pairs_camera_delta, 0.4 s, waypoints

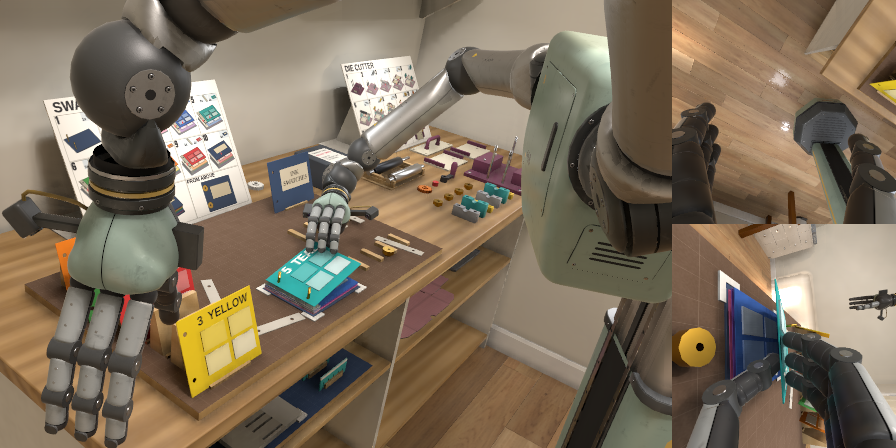R -26 48 1155, -14 62 -77, -1 -78 -63, 2, tips 0 -11 145, 23 8 147, 0 9 147, -23 7 147. L -170 111 507, -14 89 43, 16 -40 90, 126, tips 0 76 145, 23 -74 147, 0 -74 147, -23 -74 147. Base. Camera 610, 14 -89 -43

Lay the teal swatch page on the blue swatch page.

R: position x=-1 y=+7 z=+4 rotation rx=+12.2 ry=+1.3 rz=-1.8 grip=+11 thumb thumb_x=+0 thumb_y=-7 thumb_z=+0 index index_x=+0 index_y=+7 index_z=+0 middle middle_x=+0 middle_y=+7 middle_z=+0 ring ring_x=+0 ring_y=+9 ring_z=+0 | L: position x=+0 y=+0 z=+0 rotation rx=+0.1 ry=+0.0 rz=+0.0 | base forward=+0 left=+0 turn_left=+0.0
